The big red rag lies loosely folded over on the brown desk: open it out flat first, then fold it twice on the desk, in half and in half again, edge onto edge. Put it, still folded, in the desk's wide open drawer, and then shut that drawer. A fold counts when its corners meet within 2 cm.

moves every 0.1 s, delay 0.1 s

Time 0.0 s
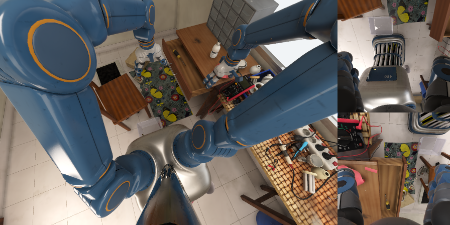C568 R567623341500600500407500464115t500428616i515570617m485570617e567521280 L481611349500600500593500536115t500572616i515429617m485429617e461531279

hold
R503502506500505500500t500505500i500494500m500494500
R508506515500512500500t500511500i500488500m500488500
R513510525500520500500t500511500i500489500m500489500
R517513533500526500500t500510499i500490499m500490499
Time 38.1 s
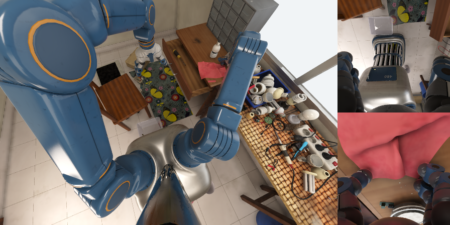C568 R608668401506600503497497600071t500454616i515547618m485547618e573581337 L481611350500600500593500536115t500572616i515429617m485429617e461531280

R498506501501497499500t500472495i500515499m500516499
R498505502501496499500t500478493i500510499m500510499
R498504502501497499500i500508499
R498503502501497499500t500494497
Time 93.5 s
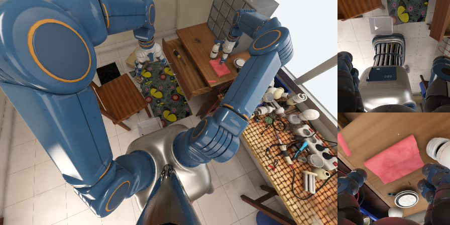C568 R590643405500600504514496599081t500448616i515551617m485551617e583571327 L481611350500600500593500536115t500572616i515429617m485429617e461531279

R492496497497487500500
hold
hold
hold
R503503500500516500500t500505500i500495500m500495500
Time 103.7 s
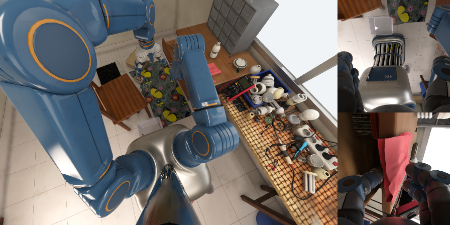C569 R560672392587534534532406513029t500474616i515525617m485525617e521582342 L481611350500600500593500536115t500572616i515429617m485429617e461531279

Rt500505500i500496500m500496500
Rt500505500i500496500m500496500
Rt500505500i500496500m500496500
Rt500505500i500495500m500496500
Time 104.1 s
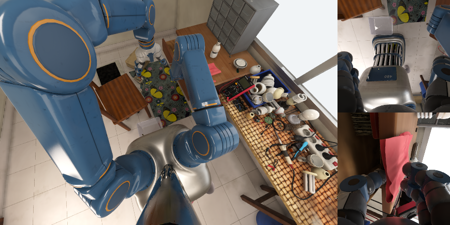C569 R560672392587534534532406513020t500479616i515521617m485521617e521582342 L481611350500600500593500536115t500572616i515429617m485429617e461531279

Rt500505500i500495500m500496500
Rt500505500i500495500m500496500
Rt500505500i500495500m500495500
Rt500506500i500494502m500495500
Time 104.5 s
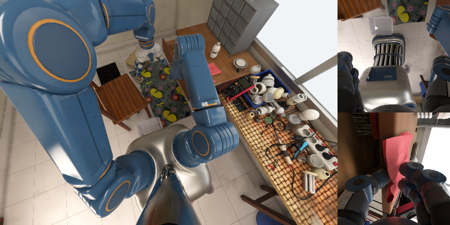C569 R560672392587534534532406513010t500485616i515516618m485517617e521582342 L481611350500600500593500536115t500572616i515429617m485429617e461531279

Rt500506500i500493503m500494503
Rt500506500i500492501m500494503
Rt500506499m500492500
Rt500506500i500494498
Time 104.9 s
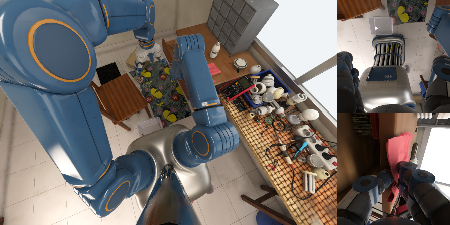C569 R560672392587534534532406513000t500491617i515511621m485513621e521582342 L481611350500600500593500536115t500572616i515429617m485429617e461531279

Ri500495498m500494498
Rm500496498
Rt500501499
Rm500499499
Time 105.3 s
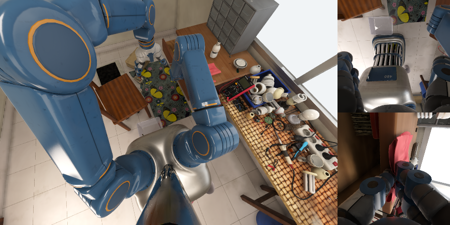C569 R560672392587534534532406513000t500493618i516509620m484509620e521582342 L481611350500600500593500536115t500572616i515429617m485429617e461531279

Rm501501500
Rt500504498i499501500m501500500
Rt500507496i499498499m501497499
Rt500510494i499495498m501495498
Rt500512493i499494497m501493497
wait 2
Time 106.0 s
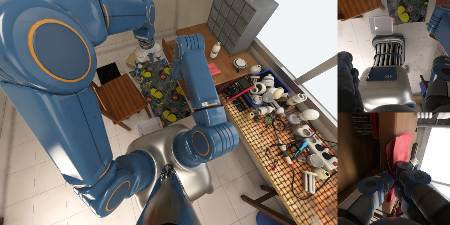C569 R560672392587534534532406513000t500493617i516509620m484508620e521582342 L481611350500600500593500536115t500572616i515429617m485429617e461531279

hold
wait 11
R505490501497500508500
R509481503493500517500
R512479503491500522500
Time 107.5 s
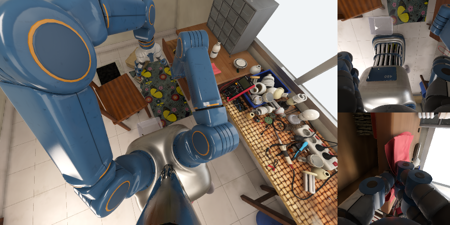C569 R561669392584543533540410516000t500494617i516509620m484508620e523579342 L481611349500600500593500536115t500572616i515429617m485429617e461531279

R512483503491500523500
R511486504491500523500
R511488504491500523500
R512489504491501524500
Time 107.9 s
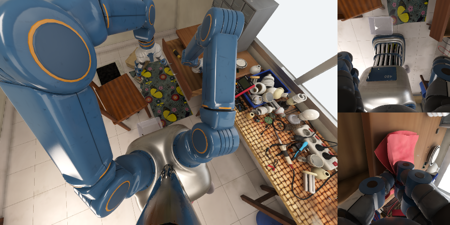C569 R566662394564573525568431527000t500494617i516509620m484508620e541561337 L481611350500600500593500536115t500572616i515429617m485429617e461531279

R512491504491501524500
R513492505491500523500
R514493506491500523500
R514495506491500524500e544516492
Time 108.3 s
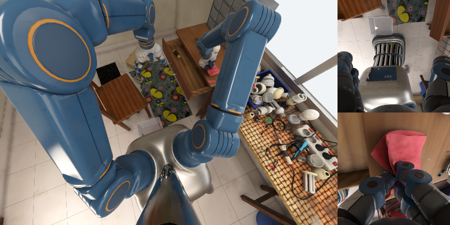C569 R572658396535593513586463534000t500494617i516509620m484508620e559556332 L481611350500600500593500536115t500572616i515429617m485429617e461531279

R515497505491500524500e541524495
R517499505490500523500
R518501506491500522500
R519504507492500520500
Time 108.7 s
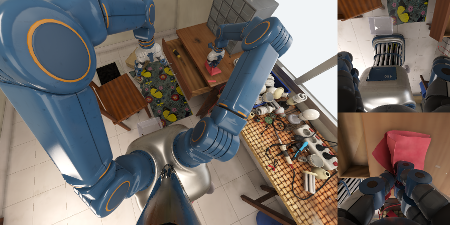C568 R579656399501600500593499536000t500494617i516509620m484508620e576565330 L481611350500600500593500536115t500572616i515429617m485429617e461530279

R518505506494500517500
R510504503497500510500
R503502500
hold
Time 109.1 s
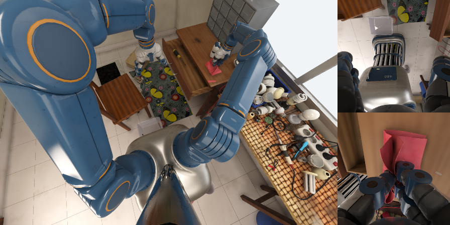C569 R585658401480598493591521536000t500494617i516509620m484508620e581582332 L481611349500600500593500536115t500572616i515429617m485429617e461530279

hold
hold
hold
hold
hold
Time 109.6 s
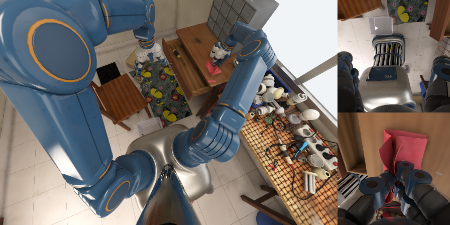C569 R585658401481598493591520536000t500494617i516509620m484508620e581582332 L481611350500600500593500536115t500572616i515429617m485429617e461531279

hold
R503503502501500493500
R506507504502500487500
R507510504502499488500
R507511504502499491500
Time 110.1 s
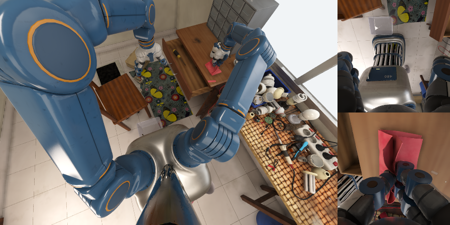C568 R586659402490599494593511536000t500494617i516509620m484508620e579580333 L481611350500600500593500536115t500572616i515429617m485429617e461531279

R507512503502500494500
R506511502502500497500
R504506501502500499500
hold
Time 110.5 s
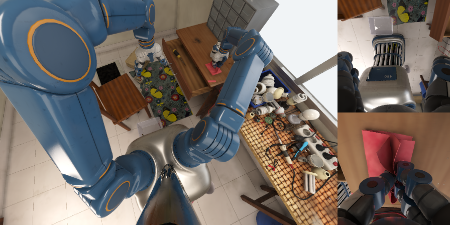C569 R589665403500600497593501537000t500494617i516509620m484508620e578581334 L481611350500600500593500536115t500572616i515429617m485429617e461530279

hold
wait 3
Rt500510494
Rt500504496i499497498m501497498
Rt500493499i499505499m501505499
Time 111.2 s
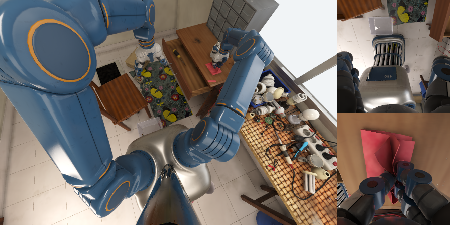C569 R589665403500600498593501537000t500494617i516509620m484508620e578581334 L481611350500600500593500536115t500572616i515429617m485429617e461531279

Rt500486499i499511498m501508497
Rt500484500i499513499m502513499
Rt500488499i500512500m501513499
Ri500506499m500509500
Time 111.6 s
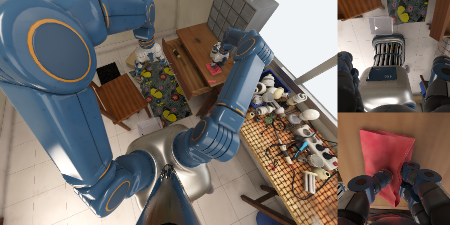C569 R589665403500600498593501537007t500484616i515515618m484512617e578581334 L481611350500600500593500536115t500572616i515429617m485429617e461531279

Rt500498500i500502499m500504500
hold
hold
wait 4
R506500502502500500500
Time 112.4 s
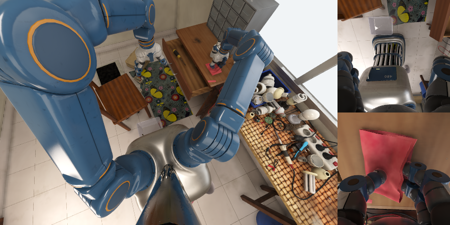C569 R589665403500600498593501537020t500478616i515520617m485520617e578581334 L481611350500600500593500536115t500572616i515429617m485429617e461531279

R511500504504500499500
R513498504504500499500
R511495504504500499500
R507489503
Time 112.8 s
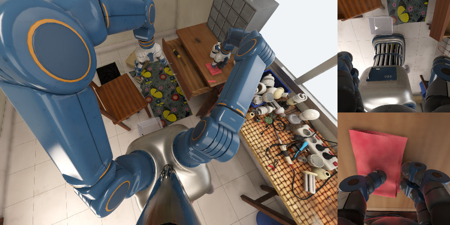C569 R593665405501600502593498537020t500478616i515520617m485520617e579581333 L481611350500600500593500536115t500572616i515429617m485429617e461530279

R503484501501500500500
R500488500
hold
hold
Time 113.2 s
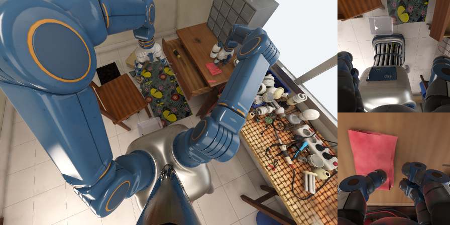C568 R595660406501600505593497536020t500478616i515520617m485520617e580579332 L481611350500600500593500536115t500572616i515429617m485429617e461530279

hold
R497490498t500495500i500506500m500506500
R492481497t500489500i500511500m500511500
R482483499499495500500t500486500i500514500m500514500
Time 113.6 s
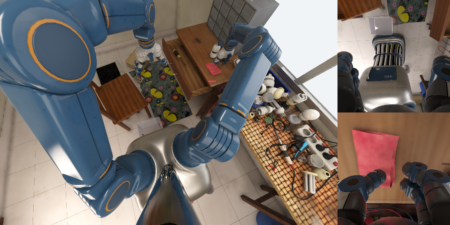C569 R594657405501600504593497536024t500476616i515522617m485522617e580577331 L481611349500600500593500536115t500572616i515429617m485429617e461531279

R473490501498490500500e494494503
R471496503497489501500
R475500502497490501500
R485501501498494501500
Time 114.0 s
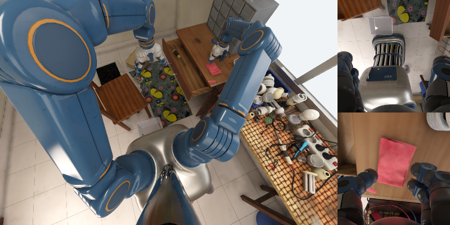C569 R583654406500600501587499549047t500464616i515534617m485534617e577573332 L481611350500600500593500536115t500572616i515429617m485429617e461531279

hold
R500500500500500500500
hold
R500500500500502500500t500503500i500498500m500497500
R502502498500514500500t500506500i500495500m500495500
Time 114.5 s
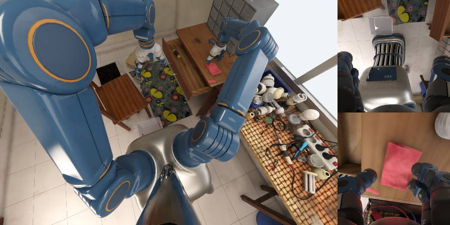C569 R580654406500600500586500552049t500463616i515535617m485535617e575574333 L481611350500600500593500536115t500572616i515429617m485429617e461531279

R504503497500526499500m500495500
R505503496500532499500t500506500i500496500m500495500
R505503496500533499500t500505500i500495500m500495500
R505503496500533499500m500495500
